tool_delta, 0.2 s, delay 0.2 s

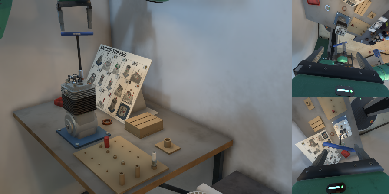R -259 188 1168, 1 100 0, -91 1 -42, 90. L -169 51 1316, -28 83 -48, 79 -9 -61, 110. Base. Camera 610, 0 38 93, 100 1 0

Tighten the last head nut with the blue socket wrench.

R500500500500499389500 L500500500 B500500500
